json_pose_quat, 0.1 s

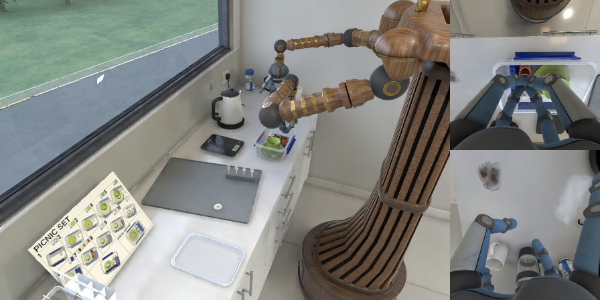R 695 -539 168, -1 2 -100, 85 -53 -2, 53, tips 0 -37 179, 146 0 158, 0 36 179, -146 0 157. L 515 -137 125, 0 0 -100, -69 72 0, 8, tips 0 14 179, 13 1 179, 0 -14 179, -14 0 179. Base. Camera 151 1445 1102, 35 -74 -57, -91 -42 -2
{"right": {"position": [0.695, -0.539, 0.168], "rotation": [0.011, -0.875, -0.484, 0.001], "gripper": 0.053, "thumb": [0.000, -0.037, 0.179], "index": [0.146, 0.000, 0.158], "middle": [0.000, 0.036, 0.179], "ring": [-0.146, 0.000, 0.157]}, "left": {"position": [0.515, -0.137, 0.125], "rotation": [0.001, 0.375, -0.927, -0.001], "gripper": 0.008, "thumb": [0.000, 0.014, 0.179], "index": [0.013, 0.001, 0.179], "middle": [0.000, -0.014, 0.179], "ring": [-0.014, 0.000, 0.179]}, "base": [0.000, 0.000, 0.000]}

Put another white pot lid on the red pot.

{"left": {"position": [0.516, -0.136, 0.101], "rotation": [-0.002, 0.379, -0.925, 0.001], "gripper": 0.000, "thumb": [0.000, 0.005, 0.174], "index": [-0.002, 0.001, 0.171], "middle": [0.000, 0.001, 0.171], "ring": [0.001, -0.001, 0.170]}}
